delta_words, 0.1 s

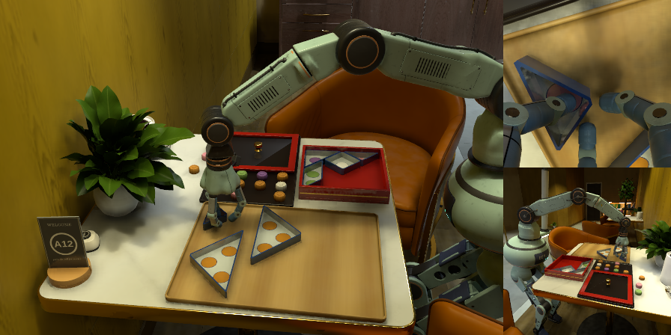R -89 761 1064, 0 100 0, 59 0 -80, 26, tips 0 -21 146, 19 11 146, -18 11 146. Base. Camera 1538, -1 50 86, 100 2 0

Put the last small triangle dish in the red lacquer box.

R right 0 close 8t500504500i497498500m503498500 B500500500
